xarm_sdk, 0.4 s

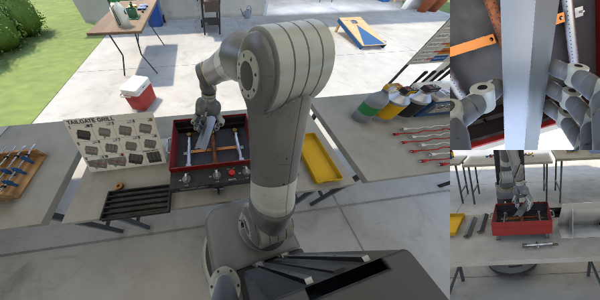R 554 81 210, 3 10 -99, 44 89 10, 52, tips 0 -39 176, 30 36 178, 0 36 178, -30 36 178. Base. Head -15 55. Camera 10 138 773, 55 -15 -82, -26 -97 0
arm.set_servo_cartesian([554.4, 80.8, 210.5, 174.1, -0.7, 153.9])
arm.set_gripper_position(288)
arm.move_thumb(0.0, -38.6, 175.7)
arm.move_index(30.3, 36.3, 177.9)
arm.move_middle(0.0, 36.3, 178.0)
arm.move_ring(-30.3, 36.3, 177.9)
base.move(0.0, 0.0, 0.0)
head.move(-15.0, 55.0)

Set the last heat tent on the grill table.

arm.set_servo_cartesian([568.1, -8.7, 210.0, 175.5, -0.9, 139.7])
arm.set_gripper_position(207)
arm.move_thumb(0.0, -24.3, 172.6)
arm.move_index(30.3, 28.8, 176.7)
arm.move_middle(0.0, 28.3, 176.7)
arm.move_ring(-30.3, 28.8, 176.7)
head.move(-15.2, 55.0)
